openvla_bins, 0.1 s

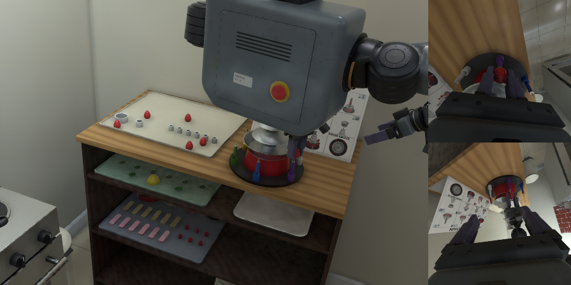R 498 -26 1335, -62 28 73, -65 33 -68, 94. L 277 38 1493, -7 87 49, -80 25 -55, 29. Base. Camera 861, 7 -87 -49

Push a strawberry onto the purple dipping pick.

128 128 128 128 128 128 255 128 129 129 128 128 128 63 128 128 128
